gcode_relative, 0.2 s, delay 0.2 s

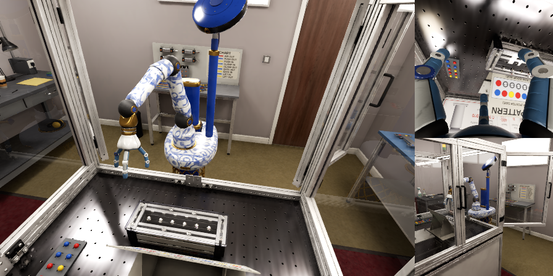R 504 -150 1090, 30 1 -95, 32 94 11, 132, tips 0 -74 147, 64 37 147, -64 37 147. Base. Camera 1169 209 1682, -85 -5 -52, -9 100 5

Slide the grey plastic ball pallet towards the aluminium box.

G91 G1 X45.4 Y-32.8 Z-15.1 A0.7 B-3.3 C-2.0 S132.3
